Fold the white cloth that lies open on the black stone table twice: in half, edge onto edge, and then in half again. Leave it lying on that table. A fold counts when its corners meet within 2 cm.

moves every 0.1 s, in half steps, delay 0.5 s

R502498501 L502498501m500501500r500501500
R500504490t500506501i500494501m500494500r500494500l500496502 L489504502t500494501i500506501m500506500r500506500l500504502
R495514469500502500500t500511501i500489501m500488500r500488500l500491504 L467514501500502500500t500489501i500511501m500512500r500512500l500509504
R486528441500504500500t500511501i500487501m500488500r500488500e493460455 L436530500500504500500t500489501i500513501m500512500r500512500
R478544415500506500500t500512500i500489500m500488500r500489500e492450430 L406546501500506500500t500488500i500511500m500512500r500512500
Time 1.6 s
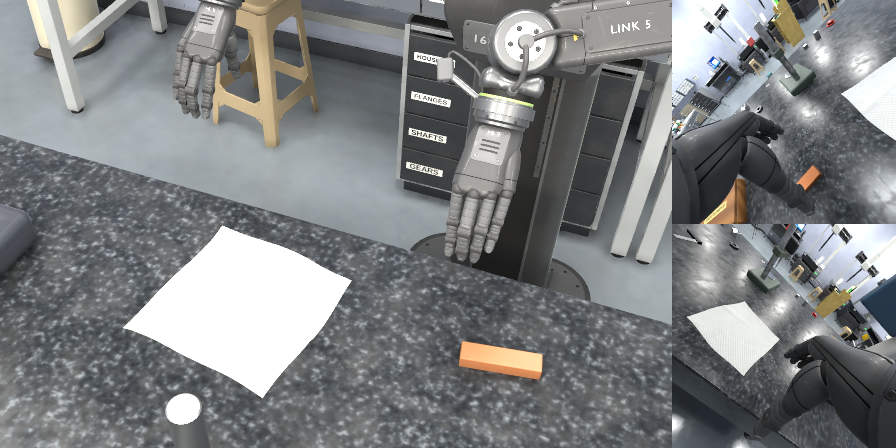C544 R458660477500600500463500407081t513490603i518589604m503590605r489590602l476588586e453636571 L535659412500600500538500593080t513510603i518411604m503410605r489410602l476412586e620607442

R474556397499508502500t500511500i500489500m500488500r500488500l501493502e490462409 L386558501499508502500t500488500i500511500m500512500r500512500l501507503
R474564390499508502500t500505500i500498500m500498500r500494500l501493502e492472395 L377564502499508502500t500495500i500502500m500501500r500506500l501507502
R477570389499508502500t501521498i500490499m500494499r500494500l500491502e497478389 L377570502499510502500t501479498i500510499m500506499r500505500l500509502
R477574392497508500500t500504500i500497500m500496500l500494501e503482386 L379574504498510503500t500497500i500503500m500504500e381584525
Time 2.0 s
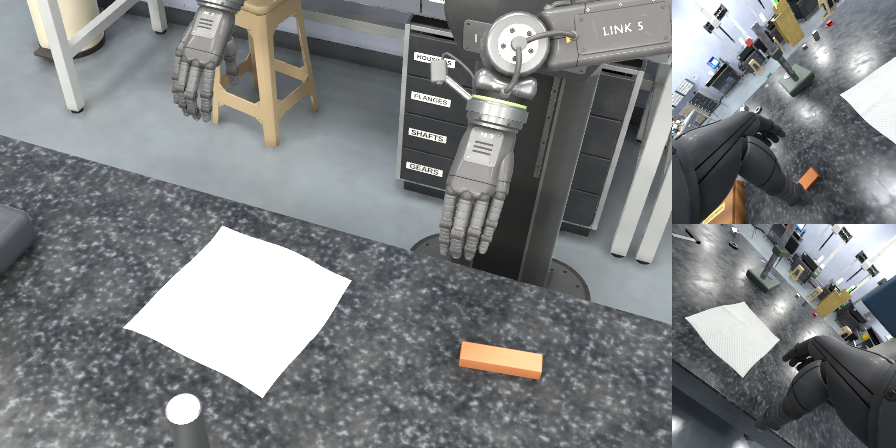C544 R457662473500600500462500407067t513499605i518578606m503579605r490579602l476580589e453632568 L531661412500600500538500592067t513501605i518422606m503421605r490421602l476420589e616608442

R476580396497510500500t501514498i500492499m500494499e508494387 L383580501498510503500t500488498i500507499m500506499l500503500e384606530
R477586402497510500500t500494500i500501500m500498500e508516390 L389588503498508503500t499506500i500499500m500502500r500501500e386626541
R481590414497508500500 L404592502499508502500e399626550
R485588432498508503500t499493501 L424594502e413618555
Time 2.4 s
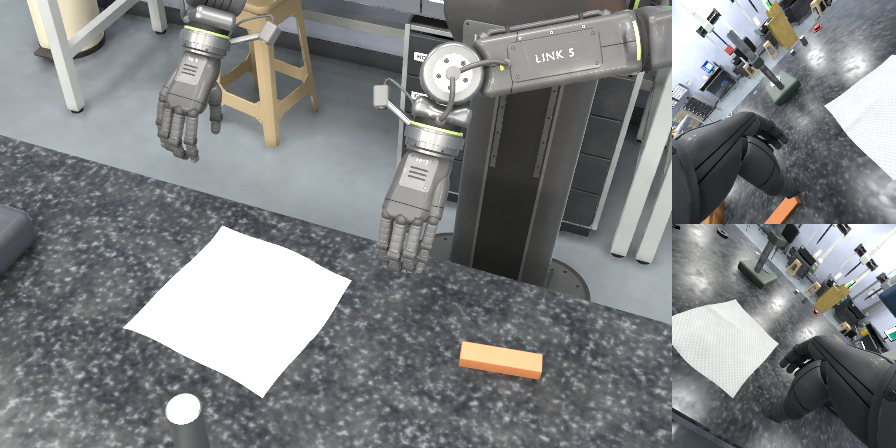C544 R453671457500600501458501409048t513511605i518570606m503571605r490570602l477572592e452627553 L512670412501600501542499591047t513489605i518430606m503428605r490431602l477428592e597616443

R491578454 L452586502499504502500e434598551
R497564473498506503500 L473572503497504500500e453574540
R499544487 L489552502
L499530502
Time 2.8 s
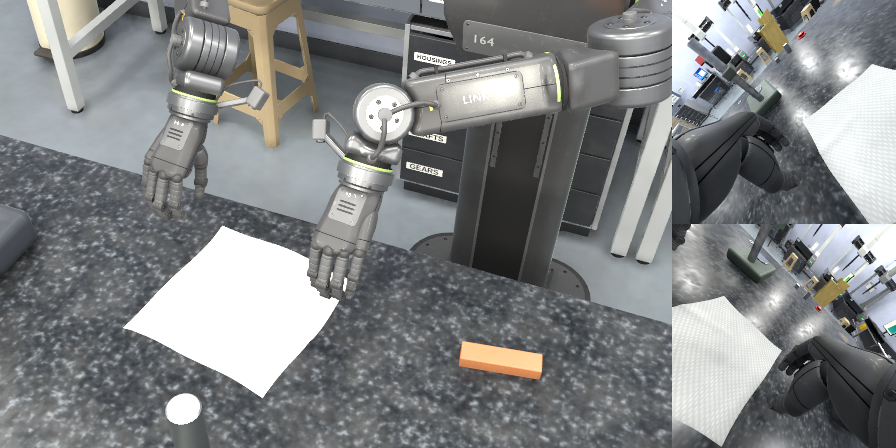C544 R449685441501600501454501411038t513515604i518566605m503566605r490567602l477569592e453627536 L493684412500600500547500588038t512485604i518434605m503434605r490432602l477431592e579633449

hold
R502502501
hold
hold
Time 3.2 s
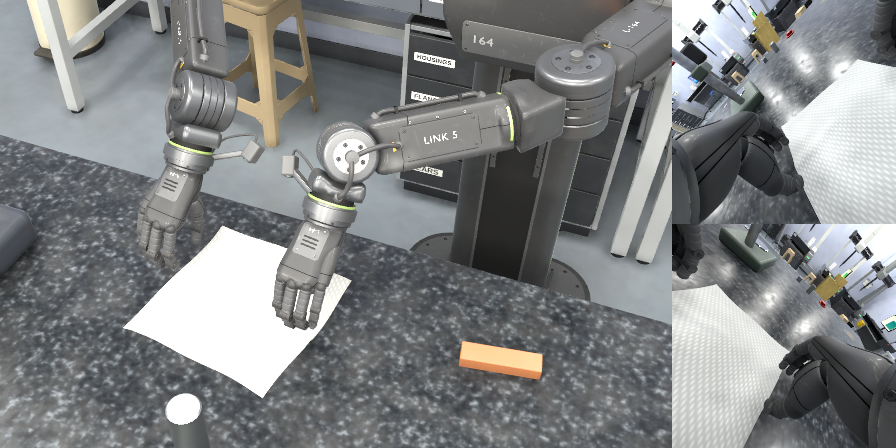C544 R447696434500600500451500413042t513512605i518567605m503567605r490567602l477569592e454630528 L486696412500600500549500587042t512488604i518433605m503433605r490432602l477431592e571646455

hold
hold
R504496501 L506496502
R506496502 L508496503
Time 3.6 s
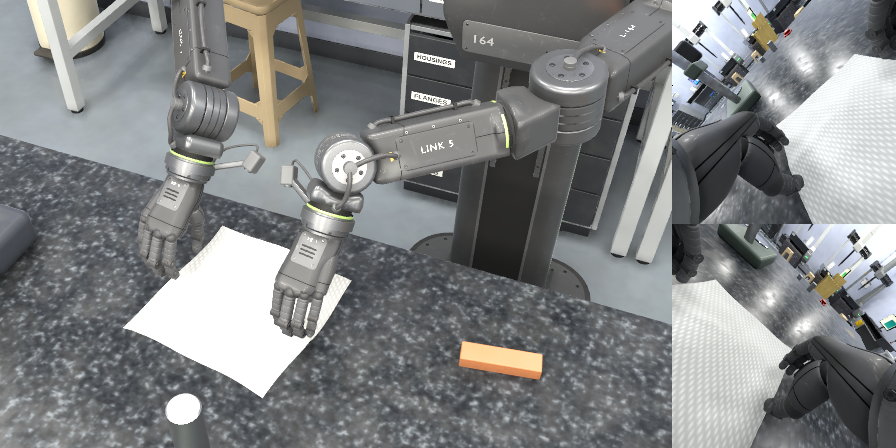C544 R447698434499600500451499413042t513512605i518567605m503567605r490567602l477569592e454631527 L486698412500600499549501587042t512488604i518433605m503433605r490432602l477431592e571647456

hold
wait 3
R503502502t500498500i500502500m500502500r500502500l500502500 L505502504t500502500i500498500m500498500r500499500l500498500
R505514504 L504514505
R505522504 L504522508502500501500
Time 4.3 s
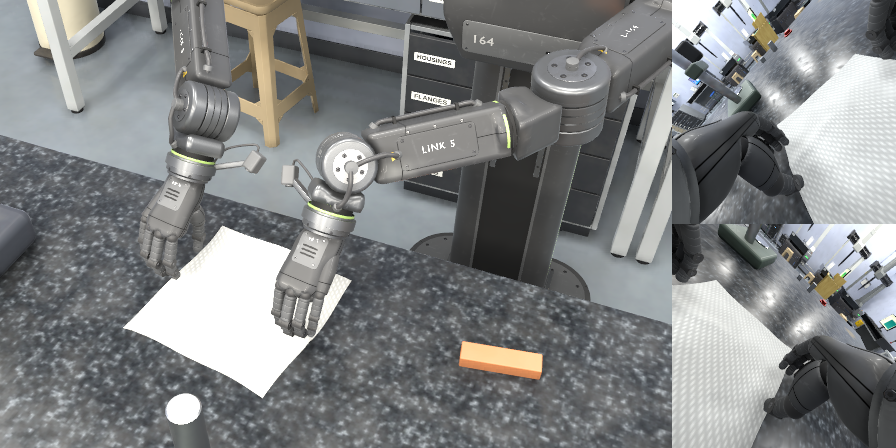C544 R447698434499600500450499413042t513512605i518567605m503567605r490567602l477569592e454631527 L487697412500600499549501587042t512488604i518433605m503433605r490432602l477431592e571647455

R506526502 L503526507r500499500
R506522502500500497500 L503522507
R504516501 L504516505
R503510502 L505510504
R503508502 L505508504
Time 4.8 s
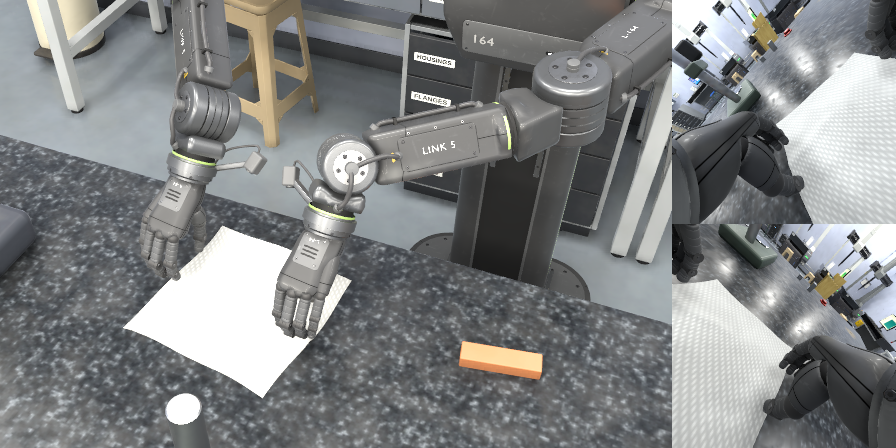C544 R448699435499600500451499413045t512511605i518568605m503568605r490569602l477571592e454632527 L487699412500600500549500587045t512489604i518432605m503432605r490432602l477429592e571648455

R503506502 L504506501
R502506501 L503506502
R502506501 L503506502
R502506501 L503508502
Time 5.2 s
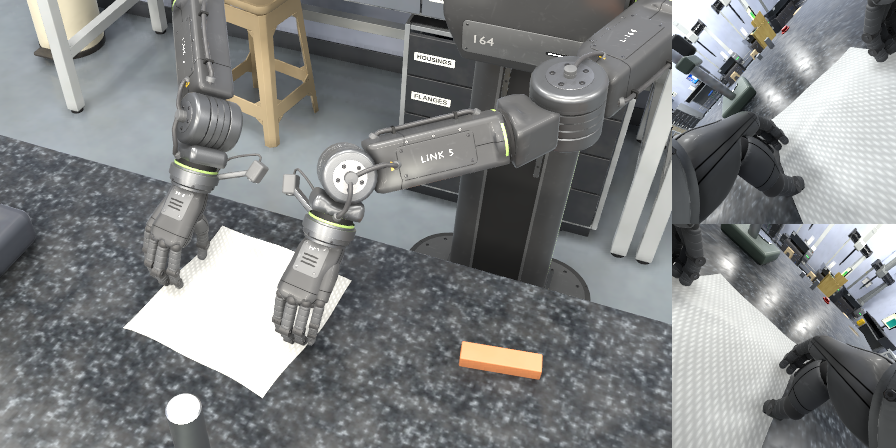C544 R448703435501600500451500413046t512510605i518568605m503568605r490569602l477571592e454633527 L486702413500600500549500587045t512490604i518432605m503432605r490431602l477429592e571649455

R503506502 L503508502
R503506502 L505508504
R503506502 L506506502
hold
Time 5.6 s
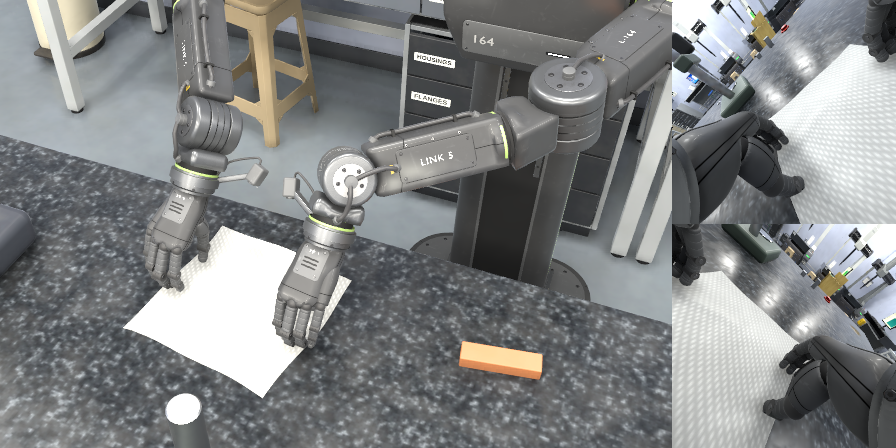C544 R448704435501600500451500413046t512510605i518568605m503568605r490569602l477571592e454634527 L486704413500600500549500587045t512490604i518432605m503432605r490431602l477429592e571650456

L504502501
Rm500500501 Lt501500501m500500501
hold
hold
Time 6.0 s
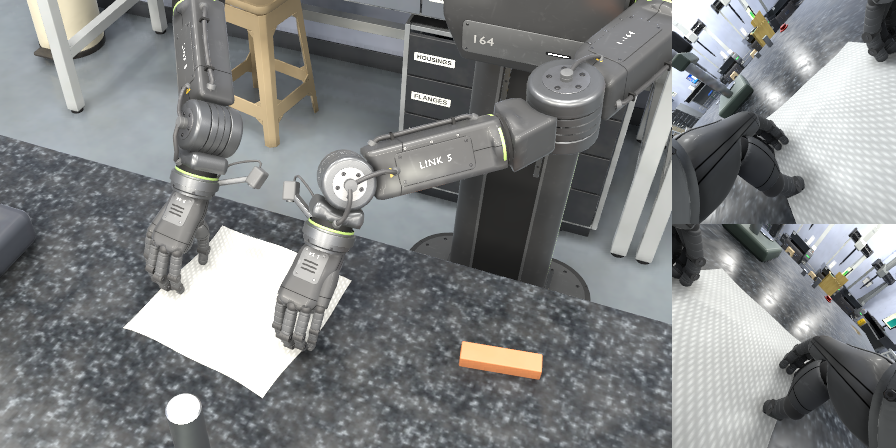C544 R448705435501600499451500413046t512510605i518568605m503568605r490569602l477571592e454634526 L486705413500600500549500587045t512490604i518432605m503432605r490431602l477429592e571651456

hold
Rt500505500i500495500m500495500r500495500l500496500 Lt500496499i500505500m500505500r500505500l500504500
R503504500500500500500 L503504502
Ri500495500m500495500r500495500l500496500 Lt500496500i500505500m500505500r500505500l500504500
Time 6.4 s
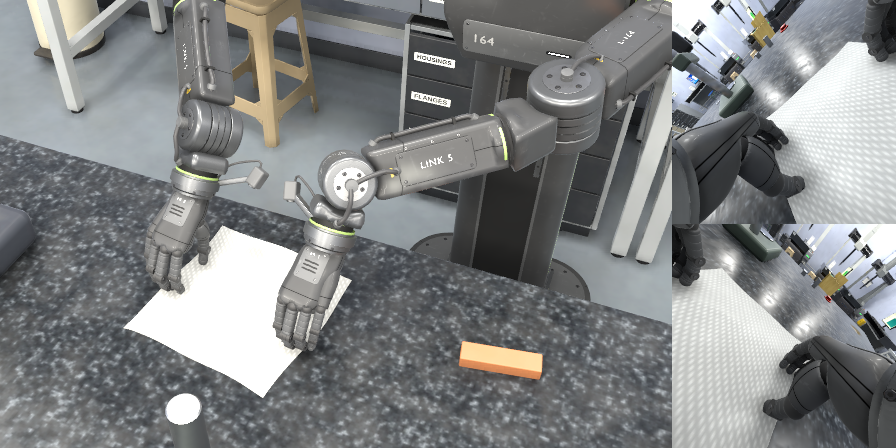C544 R448705435500600499451500413046t512510605i518568605m503568605r490569602l477571592e454635526 L487705413499600500549500587045t512490605i518431605m504432605r490431602l477429592e571651456

R503506500t500505500i500495500m500495500r500495500l500496500 L503506502t500496500i500505500m500505500r500505500l500504500
Ri500495500m500495500r500495500l500496500 Lt500496500i500505500r500505500l500504500
Ri500495500m500495500r500495500l500496500 Lt500496500i500505500m500504500r500505500l500504500
Rt501505500i500495500m500495500r500495500l500496500 L502506501t500496500i500505500m500504500r500505500l500504500
R503504500t501505500i500495500m500495500r500495500l500496500 Lt500496500m500504500r500505500l500504500
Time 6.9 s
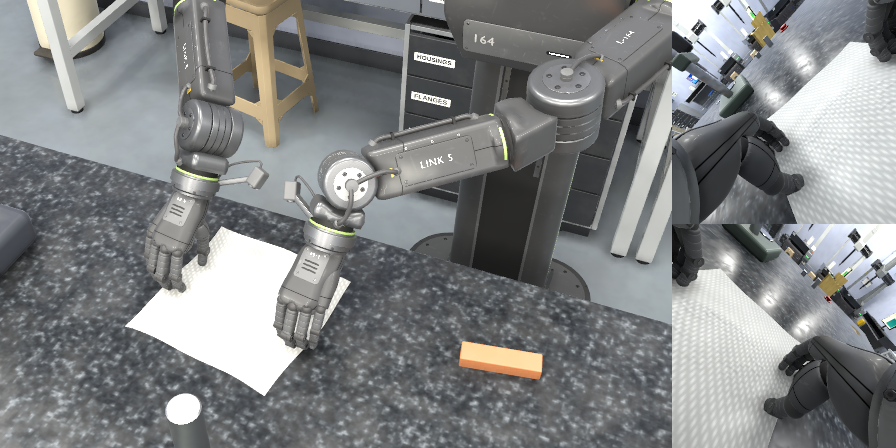C544 R448705435500600499451499413039t512513605i518564605m503564605r490565602l477567592e454635526 L487705413499600500549501587038t513487604i518436605m504436605r490436602l477433592e571651456

Rt501506500i500495500m500496500r500495500l500495500 Lt500495500i500505500m500504500r500505500l500504500
R503506500499500502500t501506500i500495500m500496500r500494500l500495500 Li500505500m500504500r500505500l500505500
Rt501506500i500495500m500496500r500494500l500495500 Lt500495500m500504500r500505500l500505500
Rt501507499i500495500m500496500r500494500l500494500 L502506501t501495500i500505500m500504500r500505500l500505500
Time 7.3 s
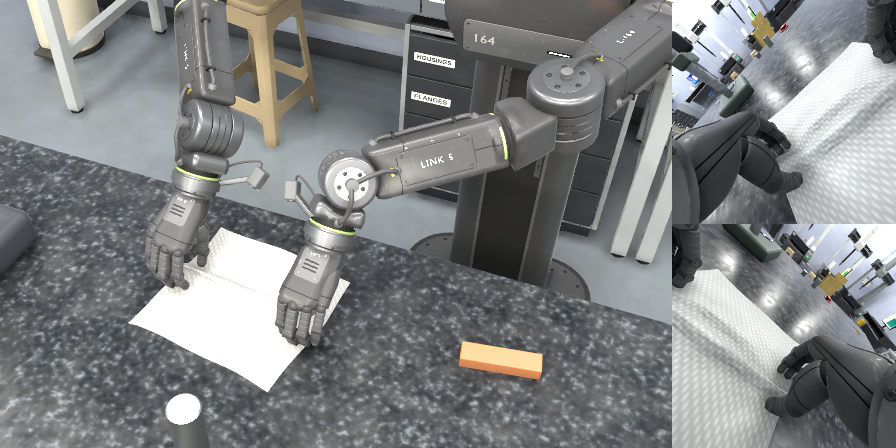C544 R448705435501600499451500413031t512515605i518558605m503558605r490559602l477562592e454635526 L487705413499600500549500587030t512484604i518441605m504441605r490442602l477438592e570651456

Rt501507499i500495500m500496500r500494500l500494500 Lt501494500i500505500m500504500r500505500l500506500
Rt501507500i500495500m500496500r500494500l500494500 L500506503t501494500i500505500m500504501r500505500l500506500
R503504500i500495500m500496500r500494500l500494500 Lt500494500i500505500m500504501r500506500l500506500
Rt500504500i500495500m500496500r500494500l500494500 Lt500494500i500505500m500504500r500506500l500506500
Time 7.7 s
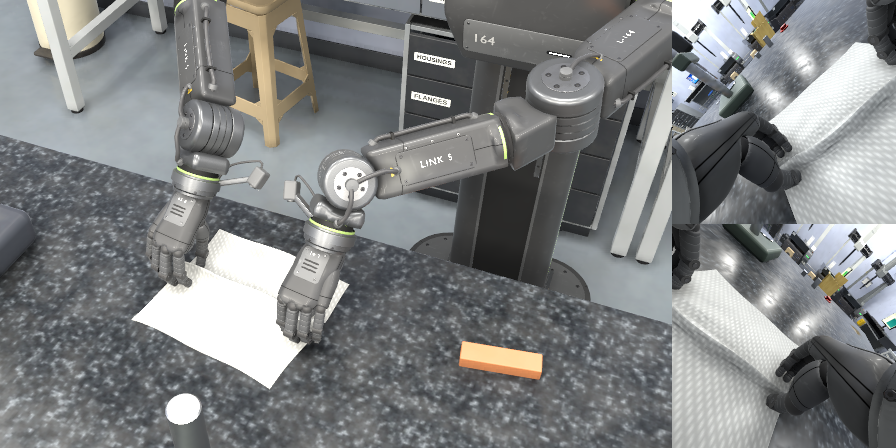C544 R448705434500600499451499413023t512518605i518553605m503554605r490553602l477557592e454635526 L487705413499600500549500587023t512481605i518446605m504445605r490447602l477443592e570651457

R502506501t500506500i500494500m500496501r500494500l501494500 Lt500494500i500505500m500505500r500506500l500506500
Rt500506500i500494499m500495500l501494500 L502506501t501494500i500505500m500505500r500506500l501506500
Rt500506500i500494498m500495500r500497499l501494500 Lt501493499i500505499m500505500l501506500
Rt500506500m500494500 Lt501492499i500506498m500505500
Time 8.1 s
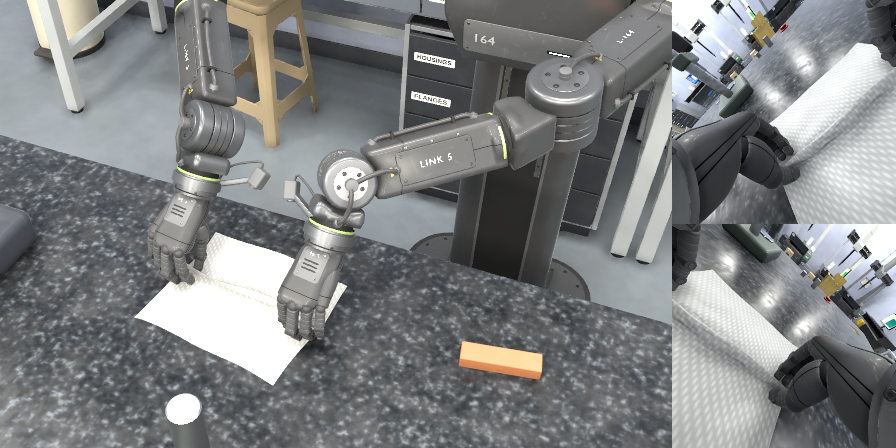C544 R448705434500600499451499413010t512525605i518546606m503548605r489545603l476549592e454635526 L486705413499600500549500587012t512476605i518452605m504451605r490454602l476450592e570651457

Rt501502499m500495500 Lt501496499i500506498m500505500
Rt501508498m500499499 Lt501495499i500501500m500500499
Rt501514496i499494498m500498498 Lt501490497i499503499m500501499
Rt502516495i499493497 Lt501485496i499506498m500502499
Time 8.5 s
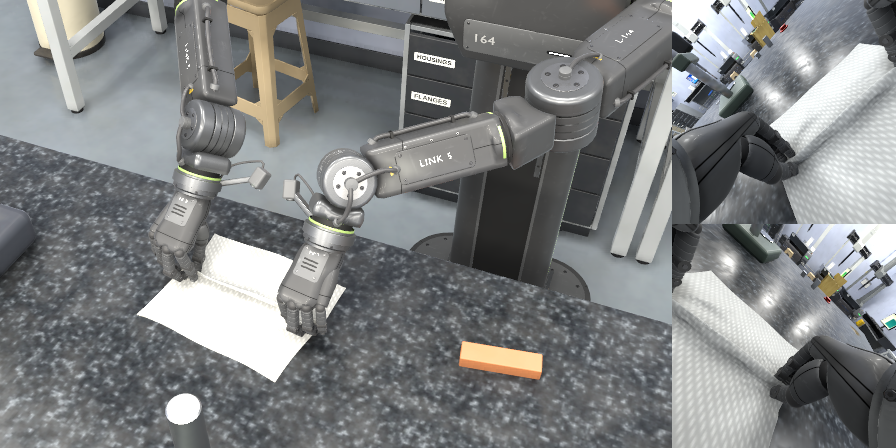C544 R449705434500600499451499413001t512529605i518541605m503543605r489539603l477542592e454635526 L486705413499600500549500587004t512473605i518456606m504456605r489461603l477458592e570651457

Lt501486496m500503499
hold
Lt501486495m500504498
R503502500t502519493i498490496m501496498 L503500500t502480493i499510496m500505498
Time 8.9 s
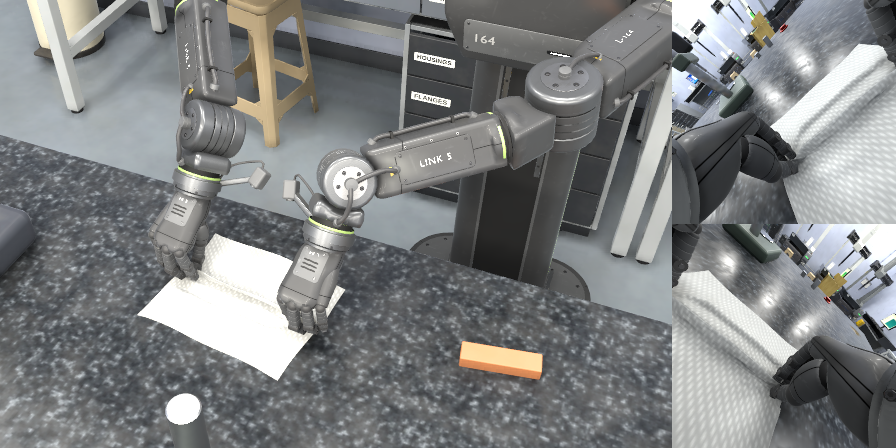C544 R449705434500600499451499413000t512529605i518541605m503541605r489538602l477539592e454635526 L486705413500600500549500587000t512471605i518458605m504458605r489462603l477460592e570651457

R504492501503498500500t503526489i497486494m501494497 L504490501t503474489i498513494m501507497
R508478503t503526488 L509474504503500500500t503473488i498514494
R516458509504498498500t504526488m501493496 L517454510504498498500t502473488m501507496
R519450511504498498500t504526488i497486493 L524448515i497515493
R516460512 L519460514
hold
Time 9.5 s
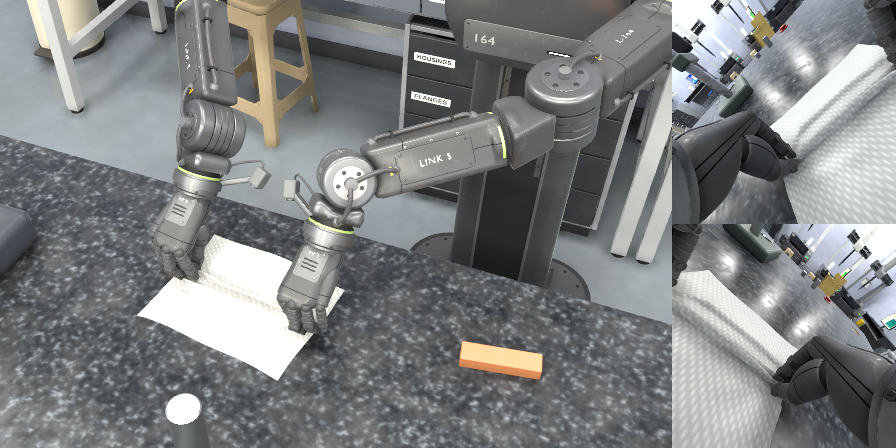C544 R449705434500600499451499413000t512531605i519541605m503541605r489538602l477539592e454635526 L486705413500600500549500587000t513470605i519458605m503459605r489462603l477460592e570651457

hold
hold
hold
hold
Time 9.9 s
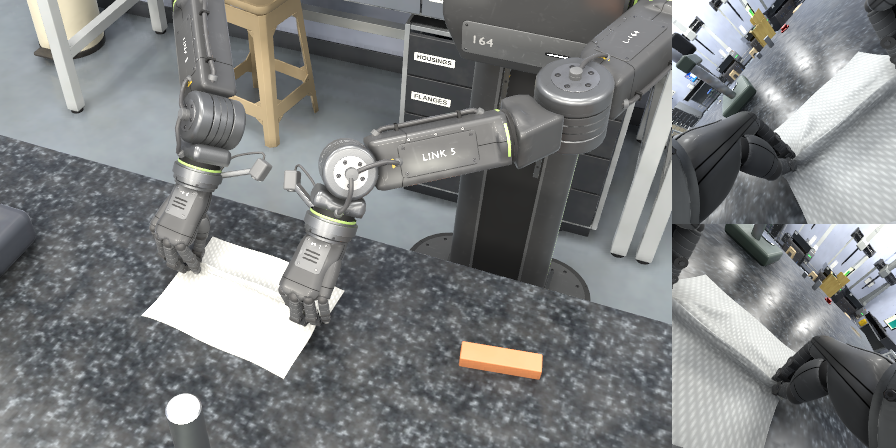C544 R450699435501600501452501413000t512532605i518541605m505541605r489538602l477539592e454632528 L488699414500600502549498587000t513469605i517458606m504459606r489462603l477460592e574647452

hold
hold
hold
R509484504 L511484505503500500500
